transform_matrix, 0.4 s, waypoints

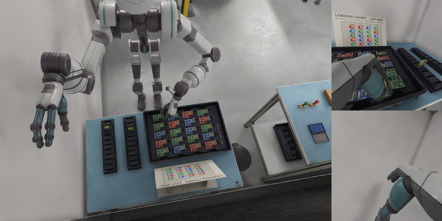R 930 -233 903, 81 0 -59, 59 -1 81, 119, tips 21 -14 152, 30 130 154, 6 130 154. L 541 132 80, 5 -60 -80, -99 -10 2, 13, tips 21 -34 153, 23 -79 155, 9 -55 79. Base. Camera 1155 101 1582, -40 3 -92, 5 100 2
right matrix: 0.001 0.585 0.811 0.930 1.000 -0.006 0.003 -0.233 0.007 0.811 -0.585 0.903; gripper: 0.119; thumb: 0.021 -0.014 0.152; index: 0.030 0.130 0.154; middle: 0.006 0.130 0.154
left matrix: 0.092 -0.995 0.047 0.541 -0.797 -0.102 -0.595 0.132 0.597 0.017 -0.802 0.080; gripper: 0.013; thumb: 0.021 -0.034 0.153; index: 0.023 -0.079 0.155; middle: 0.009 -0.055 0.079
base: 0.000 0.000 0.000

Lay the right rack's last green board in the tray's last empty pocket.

right matrix: 0.000 0.585 0.811 0.930 1.000 -0.006 0.004 -0.233 0.007 0.811 -0.585 0.903; middle: 0.006 0.130 0.155
left matrix: 0.090 -0.995 0.035 0.542 -0.797 -0.093 -0.597 0.125 0.597 0.026 -0.802 0.061; gripper: 0.000; thumb: 0.023 -0.052 0.148; index: 0.026 -0.061 0.149
